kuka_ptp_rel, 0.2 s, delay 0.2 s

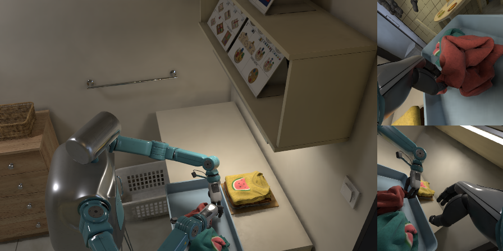R joints 81 73 -67 120 79 -38 10, 528 -229 233, 30 24 -92, 72 58 39, 42, tips 15 18 124, 21 75 125, 4 75 125. L joints 75 2 -58 51 82 -69 -52, 581 -42 69, 0 -4 -100, -6 100 -4, 3, tips 16 -41 122, 21 -59 124, 4 -59 124. Torso joints 265. Base. Camera 300 -1090 1378, 13 79 -60, 98 -18 -3

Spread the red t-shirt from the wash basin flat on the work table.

R: PTP_REL {A1 -0.05, A2 0.57, A3 0.58, A4 0.31, A5 3.14, A6 1.22, A7 -3.18}
R: GRIP(42.5)
L: PTP_REL {A1 -1.11, A2 4.61, A3 2.31, A4 9.56, A5 -0.19, A6 0.71, A7 6.56}
L: GRIP(0.0)
